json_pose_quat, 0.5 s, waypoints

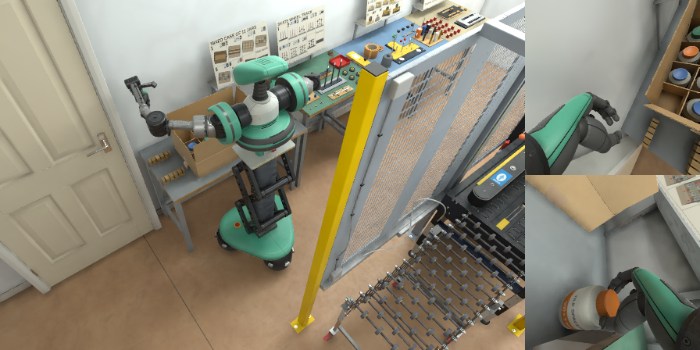R 514 -474 116, 38 -8 -92, 49 86 13, 50, tips 15 12 124, 24 76 125, 6 79 125, -10 40 66, -22 39 59. L 560 391 383, -23 13 -97, -84 48 26, 17, tips 15 -31 124, 24 -62 125, 6 -63 125, -10 -40 66, -21 -39 59. Base. Camera -1116 808 1765, 51 -37 -78, -58 -81 1
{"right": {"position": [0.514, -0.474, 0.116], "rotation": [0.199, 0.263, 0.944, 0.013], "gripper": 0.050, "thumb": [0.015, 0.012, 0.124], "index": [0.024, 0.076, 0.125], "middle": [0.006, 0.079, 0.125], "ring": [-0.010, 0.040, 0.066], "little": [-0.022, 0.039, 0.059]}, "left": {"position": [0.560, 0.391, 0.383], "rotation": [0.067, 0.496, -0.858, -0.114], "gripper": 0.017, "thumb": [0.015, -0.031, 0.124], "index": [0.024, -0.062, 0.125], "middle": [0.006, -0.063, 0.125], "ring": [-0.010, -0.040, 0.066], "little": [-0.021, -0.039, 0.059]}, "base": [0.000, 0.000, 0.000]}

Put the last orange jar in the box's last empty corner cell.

{"right": {"position": [0.511, -0.470, 0.140], "gripper": 0.033, "thumb": [0.017, 0.038, 0.120], "index": [0.023, 0.064, 0.123], "middle": [0.006, 0.067, 0.123], "ring": [-0.010, 0.040, 0.060], "little": [-0.020, 0.040, 0.055]}, "left": {"middle": [0.007, -0.063, 0.125], "little": [-0.021, -0.040, 0.059]}}
